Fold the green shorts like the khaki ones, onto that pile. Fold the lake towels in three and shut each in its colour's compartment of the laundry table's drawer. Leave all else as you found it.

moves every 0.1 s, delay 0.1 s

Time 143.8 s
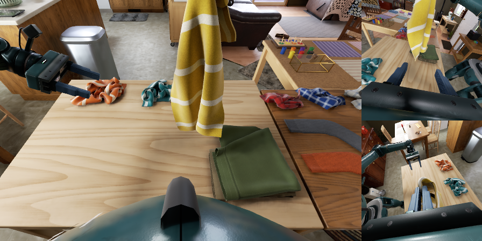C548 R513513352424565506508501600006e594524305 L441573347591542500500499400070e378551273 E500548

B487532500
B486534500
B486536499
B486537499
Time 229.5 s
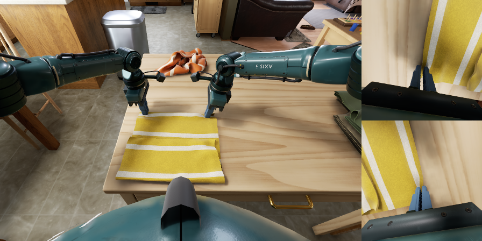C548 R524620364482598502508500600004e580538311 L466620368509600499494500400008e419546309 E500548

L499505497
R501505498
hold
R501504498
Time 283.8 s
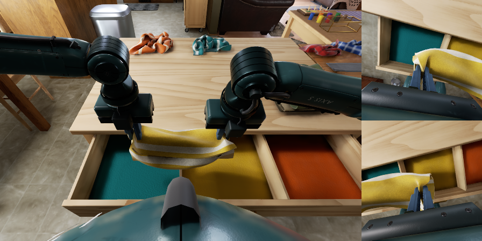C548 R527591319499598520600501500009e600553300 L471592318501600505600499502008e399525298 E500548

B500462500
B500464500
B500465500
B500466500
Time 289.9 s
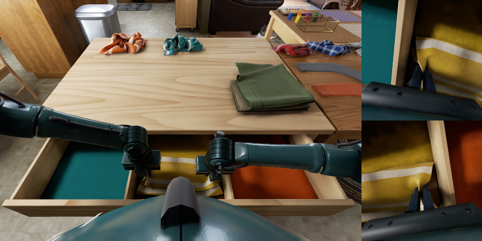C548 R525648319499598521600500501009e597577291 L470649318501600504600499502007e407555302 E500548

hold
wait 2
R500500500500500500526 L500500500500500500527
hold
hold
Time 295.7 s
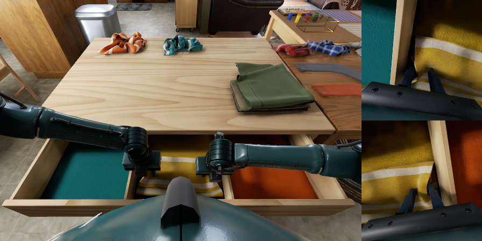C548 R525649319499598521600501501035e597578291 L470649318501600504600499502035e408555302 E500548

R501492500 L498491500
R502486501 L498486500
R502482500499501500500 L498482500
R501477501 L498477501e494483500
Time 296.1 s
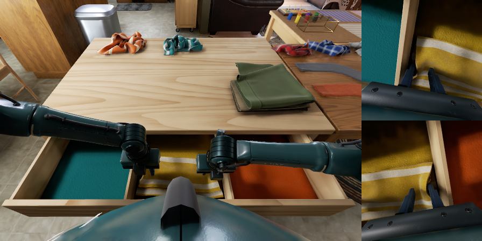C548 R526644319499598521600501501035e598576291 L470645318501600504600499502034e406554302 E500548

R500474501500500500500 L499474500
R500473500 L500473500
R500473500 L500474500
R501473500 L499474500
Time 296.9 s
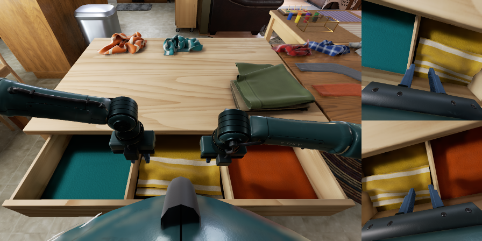C548 R527622319499598521600501501035e601567294 L468623318501600505600499502034e401541300 E500548

R509475498e509487499 L491475497
R509478497 L490477497
R508481498 L490481498
R507487498 L492486498
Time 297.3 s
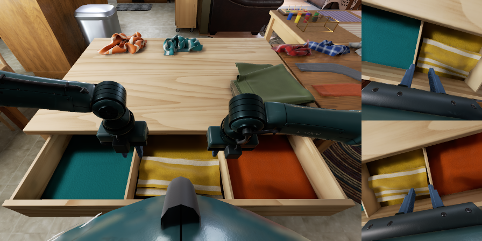C548 R531611318499598520600501501035e604562294 L465612317501600505600499502034e396534297 E500548

R505490499 L495490498
R503495500 L497495499
hold
R500500500
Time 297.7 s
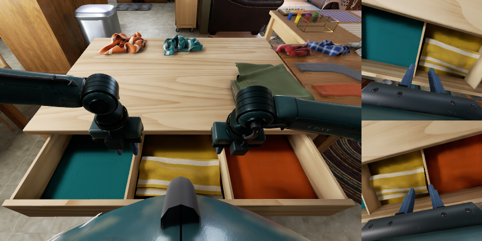C548 R532608318499598520600501501035e606559293 L463609317501600505600499502034e393532294 E500548

hold
hold
B500502500
B499506500
L500500500 B498510500
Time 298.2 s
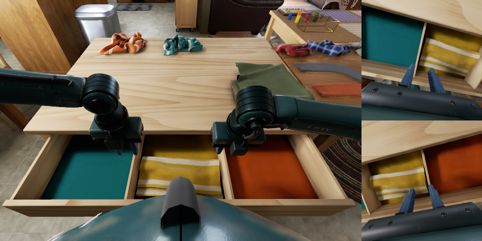C548 R532608318499598520600501501035e606559293 L462609317501600504600499502034e393532294 E500548

B498513500
B497517500
B497521500
B496524500
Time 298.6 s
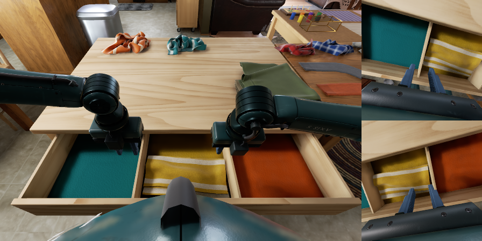C548 R532608318499598520600501501035e607559293 L463609316501600504600499502034e394532294 E500548

B496527500
B495530500
B495532501
B494534501
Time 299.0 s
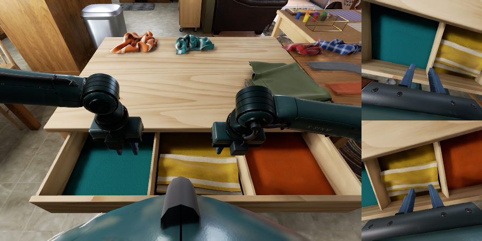C548 R532608318499598520600501501035e608559294 L463609317501600504600499502034e395532295 E500548

B494535500
B494537500
B494538500
B494539500
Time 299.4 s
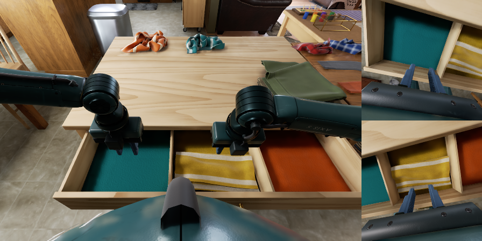C548 R532608318499598520600501501035e608559294 L463609317501600504600499502034e395532295 E500548

B494539500
B493539501
B493538501
B494536500
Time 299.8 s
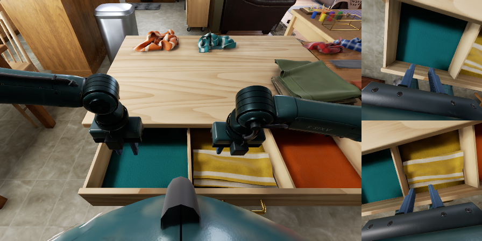C548 R532608318499598520600501501035e609559294 L463609317501600504600499502034e395532295 E500548

B495535500
B495533500
B495531500
B495529500
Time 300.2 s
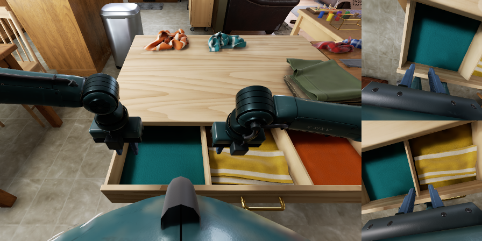C548 R533608318499598520600500501035e608559294 L463609317501600504600499502034e395532295 E500548

B496526500
B496522500
B497519500
B497516500
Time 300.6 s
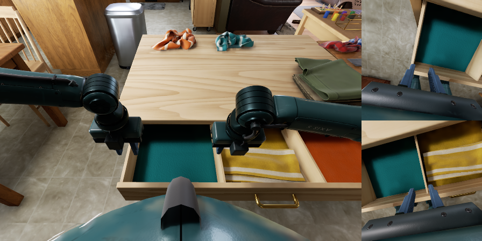C548 R532608318499598520600500501035e608559293 L463609317501600504600499502034e394532295 E500548

B498512500
B499508500
hold
hold
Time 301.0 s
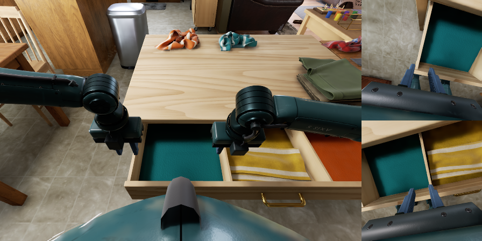C548 R532608318499598520600500501035e607559293 L463609317501600504600499502034e394532294 E500548

hold
hold
hold
R507500498
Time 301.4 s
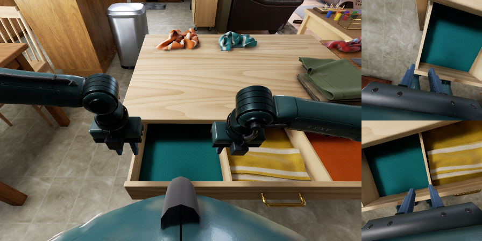C548 R532608318499598520600501501035e606559293 L463609317501600504600499502034e393532294 E500548

R516500496499500500500
R526500493
R534501491498500500500
R541502488498500500500
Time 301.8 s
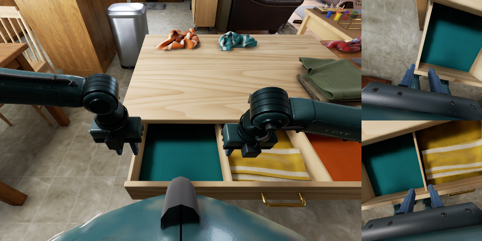C548 R541608316499598519600501501035e612558288 L463609317501600504600499502034e393532294 E500548

R543502486498500500500
R541503484497500500500
R539504484
R536505483498500500500
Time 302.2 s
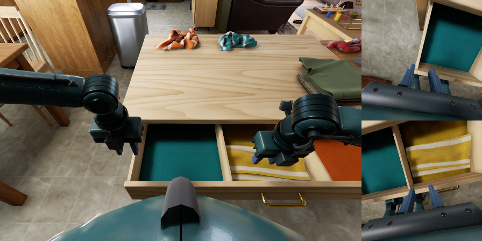C548 R559609310499599516600501500035e626553271 L463609317501600504600499502034e393532294 E500548

R532506482497500500500
R528506482497500500500
R524506481497500500500
R520507480
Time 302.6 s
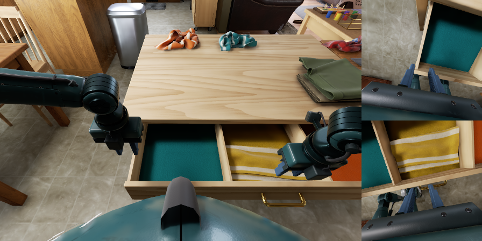C548 R572611302499599512600501500035e633547255 L463609317501600504600499502034e393532294 E500548

R517510478498500499500
R515516475
R513523473499500500500
R511530474499500500500
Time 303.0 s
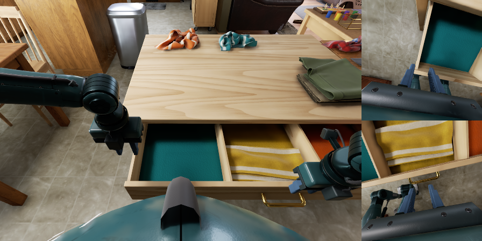C548 R579617292500600510600500501035e635541243 L463609317501600504600499502034e393532294 E500548

R508535478499500500500
R504537487
R501536495
R500534499
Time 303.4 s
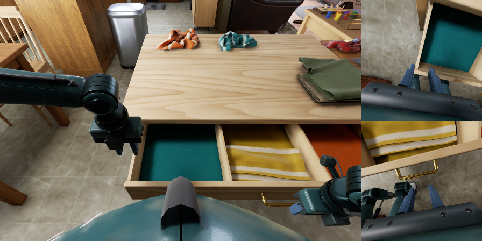C548 R582632285499600509600501501035e636541240 L463609317501600504600499502034e393532294 E500548

R500530500
R500523499
R500516500
R500508500
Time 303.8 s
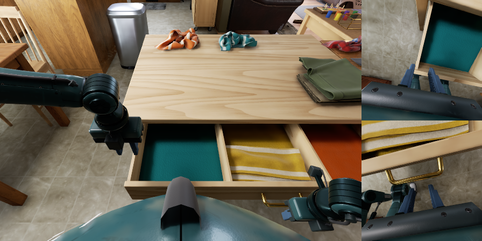C548 R582644284499600509600500501035e635547245 L463609317501600504600499502034e393532294 E500548

hold
hold
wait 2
R500500504
R500500507
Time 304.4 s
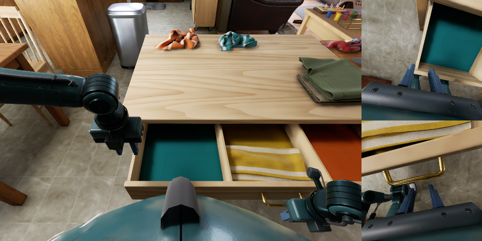C548 R582645285500600509600500501035e634548246 L463609317501600504600499502034e393532294 E500548

R500500509
R500500509501501500500
R499500510
R499500511502500500500
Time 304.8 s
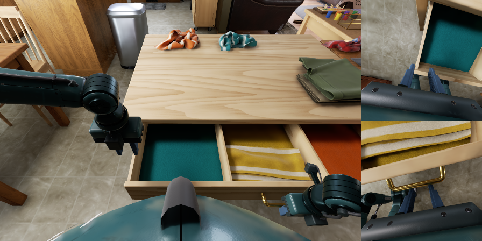C548 R582645288500600509600500500035e634549247 L463609317501600504600499502034e393532294 E500548

R500500517503500500500
R500500523504500500500e498503510
R500500528504500500500
R500500531505500500500
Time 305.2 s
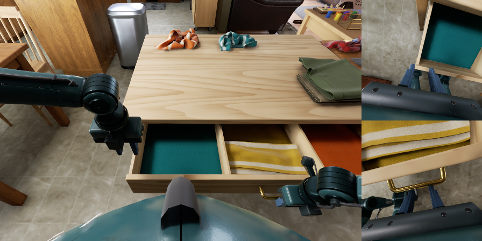C548 R582646295500599513600500500034e633551250 L463609317501600505600499502034e393532294 E500548

R500500532505500500500
R500500532505500500500
R500499531505500500500
R500499531505500500500
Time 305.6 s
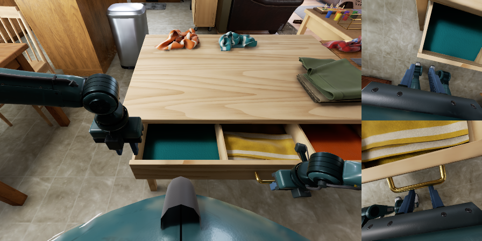C548 R582646308500598519600500500035e632554255 L463609317501600504600499502034e393532294 E500548

R500499532506500500500
R500500532506500500500
R500500531506501500500
R500500530505501500500e494504514
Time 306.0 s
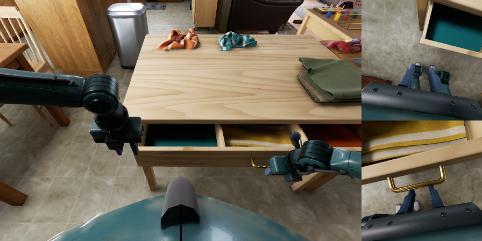C548 R582646322500596527600500501035e630557260 L463609317501600504600499502034e393532294 E500548

R500500530505500500500
R500499531506500500500
R500499531506500501500
R500499531505500501500
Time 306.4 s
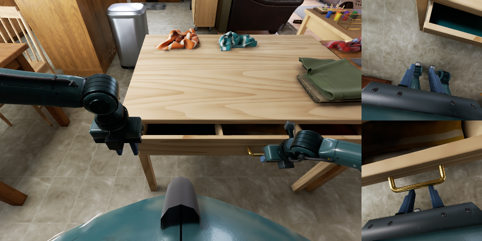C548 R582646334500594534600500500035e627560265 L463609317501600504600499502034e393532294 E500548

R500499528505500500500
R500499524505500500500
R500499518
R500499513502500500500
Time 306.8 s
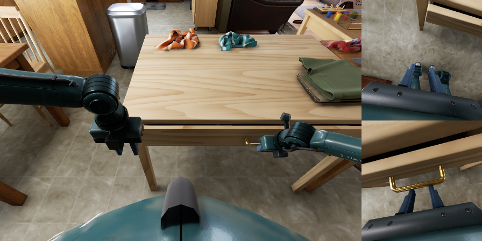C548 R581646346499592540600501501035e624562270 L463609317501600504600499502034e393532294 E500548

R500499507
hold
R500500500501501500500
hold
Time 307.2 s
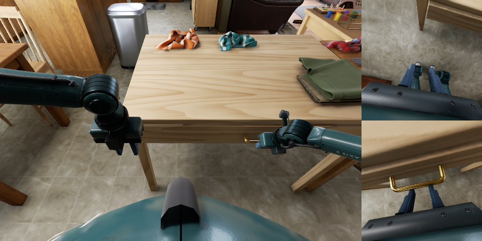C548 R581646348499591541600500501035e623563272 L463609317501600504600499502034e393532294 E500548

hold
hold
R500499501
R500499503
R500499505
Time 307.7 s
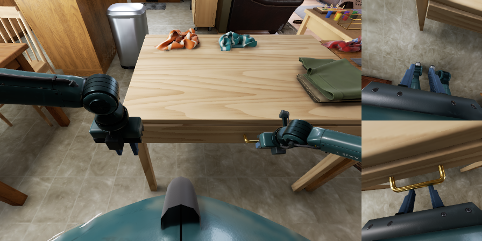C548 R581646348500591541600500500035e623563272 L463609317501600504600499502034e393532294 E500548

R500498506
R500498506
R500498506
R500498505501500501500
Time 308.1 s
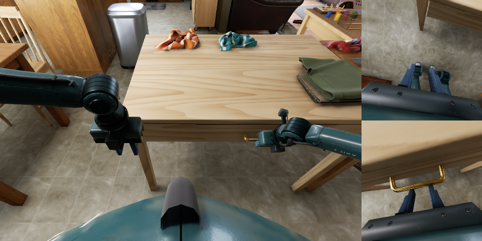C548 R581646350500591541600500500035e622563273 L463609317501600504600499502034e393532294 E500548

R500498505
R500497506
R500497506
R500497506
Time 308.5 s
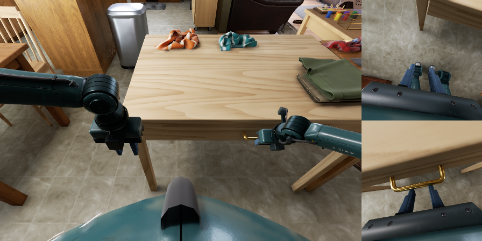C548 R581646352499591541600501501035e621564274 L463609317501600504600499502034e393532294 E500548

R500498506
R500498506
R500498506e499497504
R500498506
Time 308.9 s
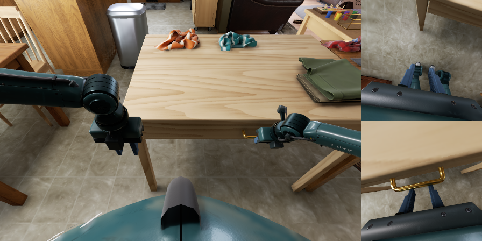C548 R581646354499591541600501501035e620564275 L463609317501600504600499502034e393532294 E500548

R500500500500500500500
R500499500501500500500
hold
hold
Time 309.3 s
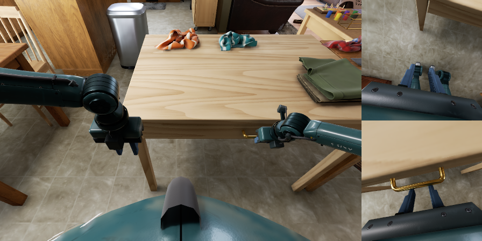C548 R581645354499591541600501501035e621563275 L463609317501600504600499502034e393532294 E500548

hold
hold
R500494495501501500505
R500487490
R501481484501500500497
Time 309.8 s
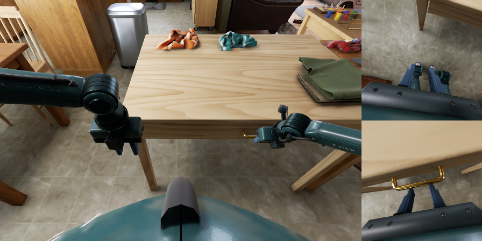C548 R581642352499591542600501500040e622562273 L463609317501600504600499502034e393532294 E500548

R500476482
R500470485500501500500
R501464492500502500500
R503459498500503500500
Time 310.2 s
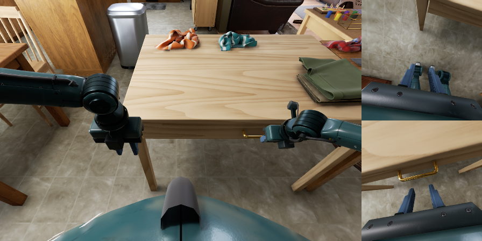C548 R581632346500590543600501499036e626557268 L463609317501600504600499502034e393532294 E500548

R504456502500504500500
R505456505500505500500
R505459507499505500500
R507466508499505500500
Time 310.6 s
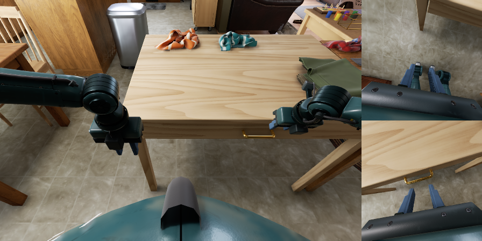C548 R583613347502590543600501493036e629551266 L463609317501600504600499502034e393532294 E500548

R508473510500506501500
R510476516500507501500
R512476522499507500500
R515477528499507500500
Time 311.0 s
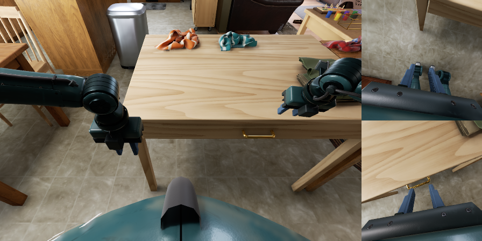C548 R587601353505590542599502484036e628549268 L463609317501600504600499502034e393532294 E500548

R517479534500507500500
R519483539500507500500
R520486543500507500500e482496530
R520490542500507500500e481493529
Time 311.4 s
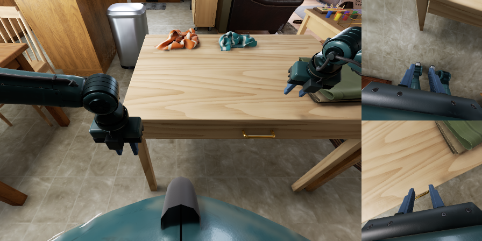C548 R595593368509591540596502474036e623548277 L463609317501600505600499502034e393532294 E500548

R519493538500506499500e480495527
R515496530500504499500
R511498522500503500500
R506500512
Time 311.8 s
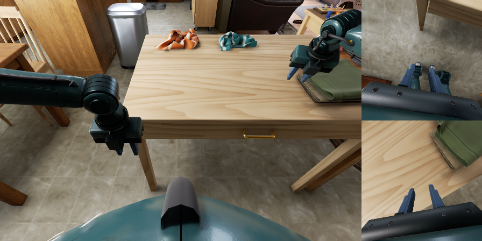C548 R602590383512591538594501466036e615546288 L463609317501600504600499502034e393532294 E500548

R502500504
R500500500501500499500
hold
hold
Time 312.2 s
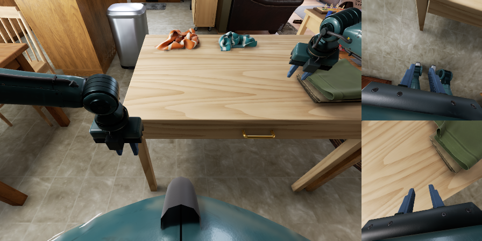C548 R603590385513591539594501466036e613546291 L463609317501600504600499502034e393532294 E500548

hold
B506497504
B515493511
B526489519
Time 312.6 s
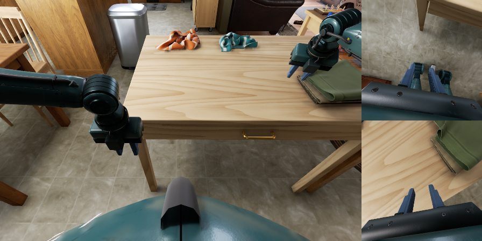C548 R603590385513591539594501465036e613546290 L463609317501600505600499502034e393532295 E500548

B537485526
B546481533
B553478538
B557476542
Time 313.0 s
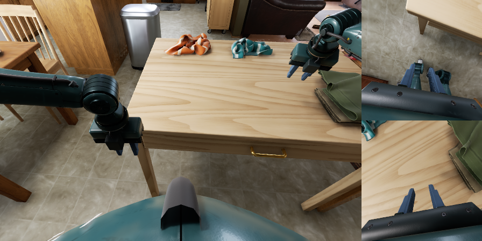C548 R603590385513591539594501465036e613546286 L463609317501600505600499502034e393532293 E500548

B560475544
B561475544
B559476542
B556477540
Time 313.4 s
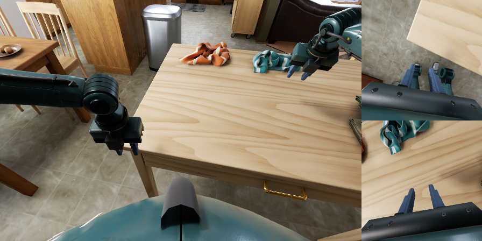C548 R603590385513591539594501465036e613546285 L463609317501600504600499502034e393532293 E500548

B550479537
B542482531
B533486525
B523490517
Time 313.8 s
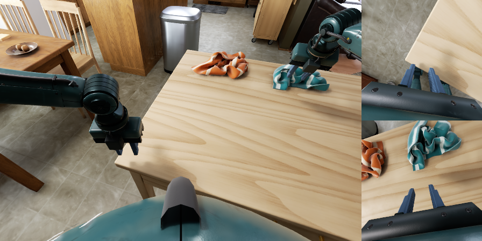C548 R603590385513591539594501465036e613546287 L463609316501600504600499502034e393532293 E500548

B512494509
hold
hold
hold
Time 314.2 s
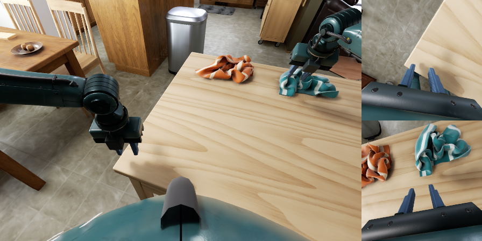C548 R603590385513591539594501465036e613546291 L463609317501600504600499502034e393532294 E500548

hold
hold
hold
hold
R501503502
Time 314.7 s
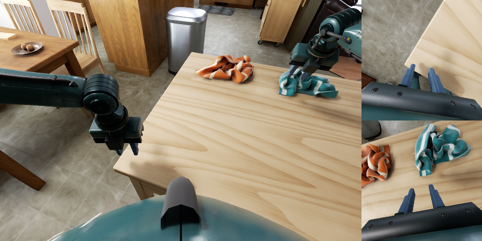C548 R603590385513591539594501465036e613546290 L463609317501600504600499502034e393532294 E500548

R502506503
R502511506500501500500
R503514508499502500500
R504517510499502500500
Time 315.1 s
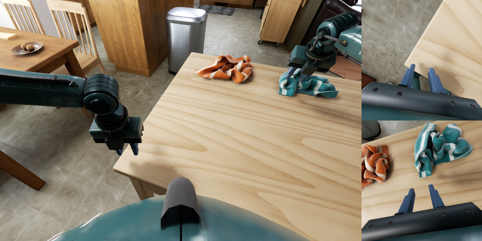C548 R603593387514591539593501464036e612547292 L463609317501600504600499502034e393532294 E500548

R505519510500502500500
R505520511500502500500
R505520511499502500500
R505520511499502500500
